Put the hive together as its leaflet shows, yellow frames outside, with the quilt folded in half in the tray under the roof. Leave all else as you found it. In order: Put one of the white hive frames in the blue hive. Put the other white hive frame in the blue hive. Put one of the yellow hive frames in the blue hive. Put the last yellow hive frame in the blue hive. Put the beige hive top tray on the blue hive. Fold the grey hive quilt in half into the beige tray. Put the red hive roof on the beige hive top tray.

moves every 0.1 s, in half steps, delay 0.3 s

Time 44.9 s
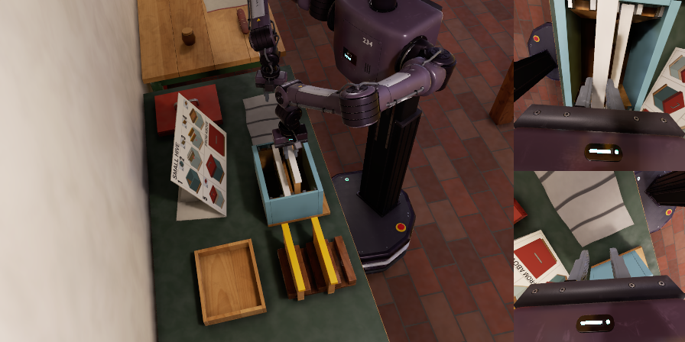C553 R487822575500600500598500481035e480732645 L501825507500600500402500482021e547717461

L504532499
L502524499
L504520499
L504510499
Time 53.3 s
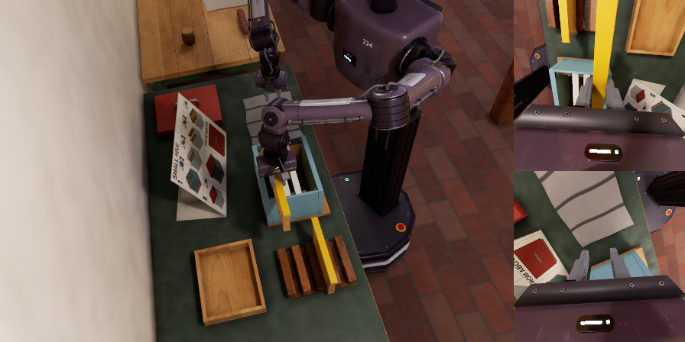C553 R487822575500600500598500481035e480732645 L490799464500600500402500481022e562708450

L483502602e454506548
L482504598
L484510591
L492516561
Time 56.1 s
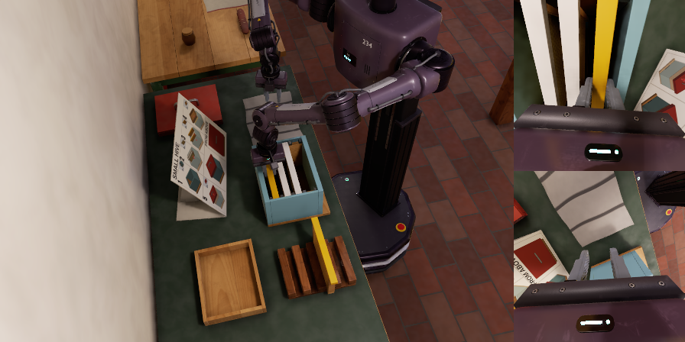C553 R487822576500600500598500481035e480733645 L481842504500600500402500482022e538734473

hold
hold
L503498501500500500510
L503498501500500500506
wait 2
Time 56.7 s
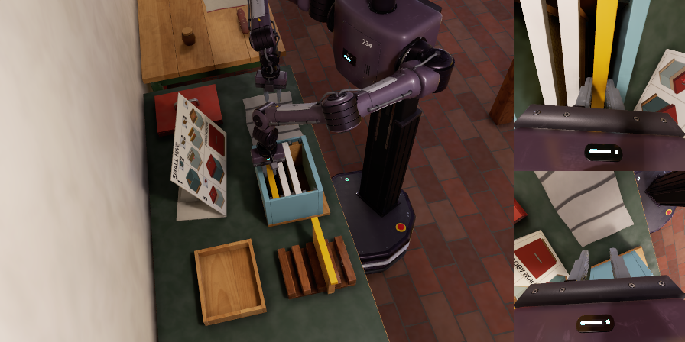C553 R487822576500600500598500481035e480733645 L481842504500600500402500482022e538734472

L502494499
L504482499
L508464493500500500514
L516444478
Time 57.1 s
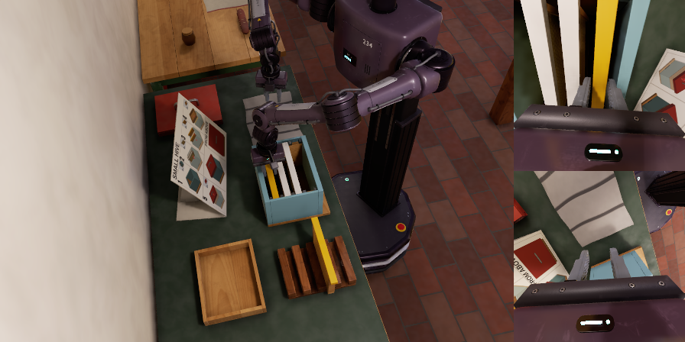C553 R487822576500600500598500481035e480733645 L481842504500600500402500482028e538734473

L528442456
L542468433
L551494415
L553506408e551488440
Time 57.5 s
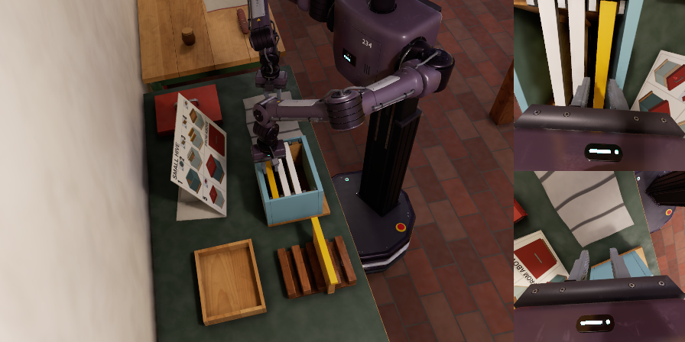C553 R487822576501600500598500481035e480733645 L483833501500600500402500482038e540729469

L551506409e549486449
L552504411e550492453
L552504412e551494457
L552504411e553494461
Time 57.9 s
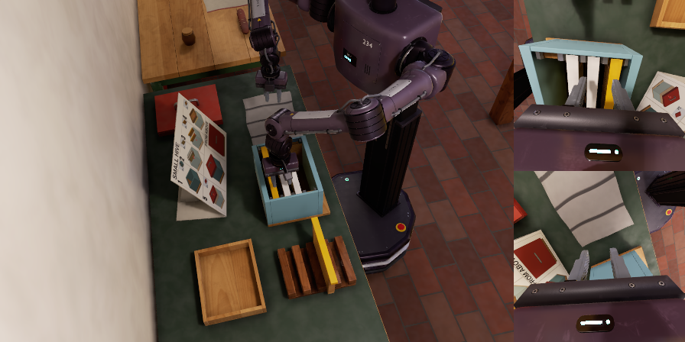C553 R487822575500600500598500481035e480733645 L494832482500600500402500482042e550724456

L552504411e552496465
L552506411500498500500e558508463
L552506411e560516464
L554506410e565526465
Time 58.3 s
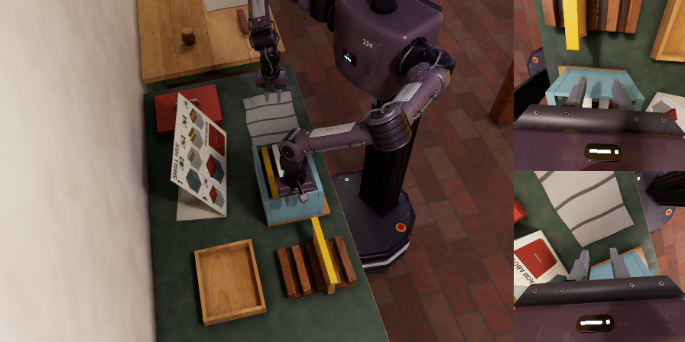C553 R487822576500600500598500481035e480733645 L504833462500600500402500482042e563722445

L552504411
L550504413
L544504426e545520484
L530502447
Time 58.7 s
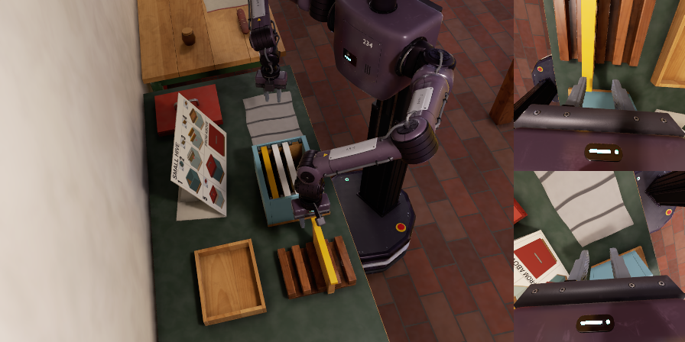C553 R487822575500600500598500481035e480732645 L515834443500600500402500481042e577725437

L520502469
L509500489
hold
hold
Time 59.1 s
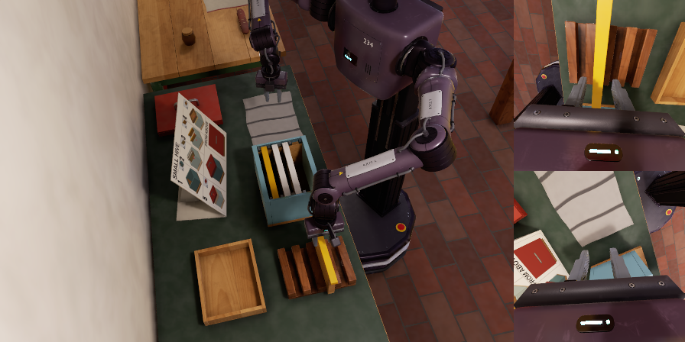C553 R487822575500600500598500481035e480732645 L523835428500600500402500481042e587728433

hold
L503510501
L503524501
L503536501
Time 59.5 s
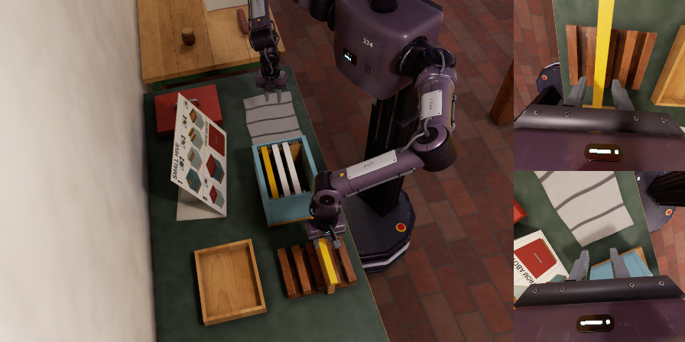C553 R487822575500600500598500481035e480732645 L524835427500600500402500481042e588728433

L500542500
L500538500
L503528501
L503514501
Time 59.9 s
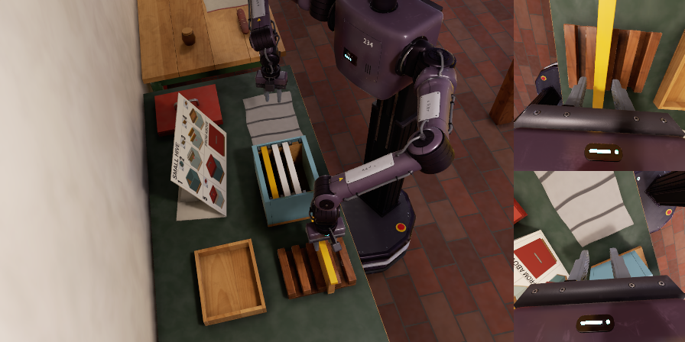C553 R487822575500600500598500481035e480732645 L524841427500600500402500481042e587730434

hold
hold
L503498501500500500460
L502498499500500500460
